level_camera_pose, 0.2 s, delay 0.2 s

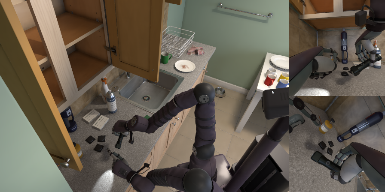R -129 1057 723, -1 96 27, -97 -7 22, 20, tips 15 23 139, 20 59 140, 4 58 140, -13 57 136, -28 56 121. L -137 1066 575, -33 56 76, 80 60 -9, 0, tips 34 -88 106, 30 -118 140, 5 -32 67, -9 -29 61, -21 -30 56. Camera 2095, 1 70 71, 100 -1 0
R468764431499596527403493522020t500500500i500500500m500500500r500500500l500500500 L466767394467556576580560491000t500500500i500500500m500500500r500500500l500500500

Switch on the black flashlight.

R469747437490596526405483527006t499534488i499481493m500489495r501494498 Lr500501501
